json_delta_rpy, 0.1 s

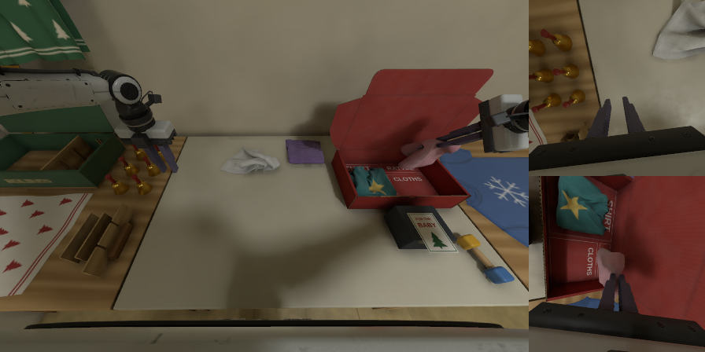R 592 -571 191, 56 -1 -83, 83 -1 56, 8. L 542 315 124, 0 1 -100, -1 -100 -1, 28. Base. Head 0 50. Camera 147 0 552, 64 0 -77, 0 -100 0

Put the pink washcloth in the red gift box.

{"right": {"position": {"x": 1.4, "y": -0.1, "z": -8.0}, "rotation": {"roll": -0.1, "pitch": -0.3, "yaw": 0.1}, "grip": 0.04}}
